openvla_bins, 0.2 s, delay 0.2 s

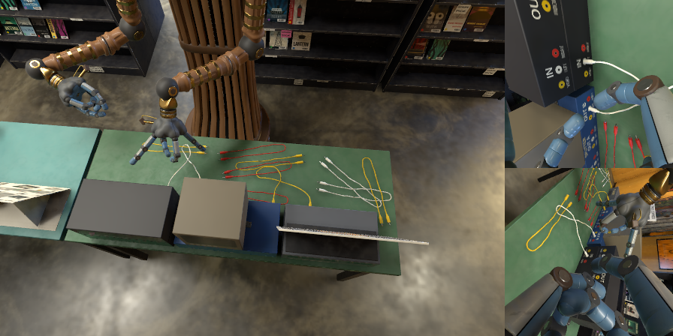R -618 -240 1249, 82 54 17, -21 57 -79, 0, tips 0 17 153, 17 0 179, 0 -24 111, -17 0 179. L -331 -37 1223, -9 88 47, -56 -43 71, 26, tips 0 23 163, 146 0 158, 0 -22 162, -144 0 159. Base. Camera 2061, -3 -41 -91

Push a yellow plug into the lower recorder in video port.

128 128 128 128 128 128 0 128 128 128 128 128 128 128 128 128 128 128 128 148 122 151 151 153 140 34 128 128 128 128 128 128 128 128 128 128 128 128 128 128 128
